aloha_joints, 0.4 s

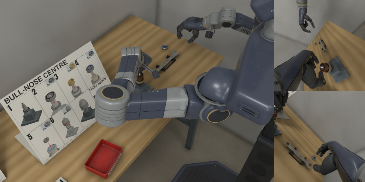R joints 88 52 -90 134 34 -70 26, 429 -238 152, 28 -3 -96, 95 17 27, 33, tips 15 23 125, 24 71 126, 6 70 125, -10 40 66, -21 40 59. L joints 44 98 -103 104 104 -36 -40, 468 59 135, 29 1 -96, -4 100 0, 18, tips 17 -24 106, 17 -70 108, 6 -43 74, -10 -40 66, -21 -39 59. Torso joints 629. Base. Camera -100 815 1077, 41 -53 -75, -79 -61 0
[0.766, 1.707, -1.797, 1.811, 1.807, -0.626, -0.699, 0.18, 0.017, -0.024, 0.106, 0.017, -0.070, 0.108, 0.006, -0.043, 0.074, -0.010, -0.040, 0.066, -0.021, -0.039, 0.059, 1.541, 0.914, -1.565, 2.337, 0.586, -1.217, 0.460, 0.34, 0.015, 0.023, 0.125, 0.024, 0.071, 0.126, 0.006, 0.070, 0.125, -0.010, 0.040, 0.066, -0.021, 0.040, 0.059, 0.629, 0.000, 0.000, 0.000]

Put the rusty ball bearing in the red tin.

[0.731, 1.685, -1.788, 1.772, 1.797, -0.632, -0.751, 0.18, 0.018, -0.024, 0.106, 0.017, -0.070, 0.108, 0.006, -0.043, 0.074, -0.010, -0.040, 0.066, -0.021, -0.040, 0.059, 1.543, 0.913, -1.566, 2.338, 0.587, -1.216, 0.460, 0.35, 0.015, 0.023, 0.125, 0.024, 0.071, 0.126, 0.006, 0.070, 0.125, -0.010, 0.040, 0.066, -0.022, 0.040, 0.059, 0.629, 0.000, 0.000, 0.000]
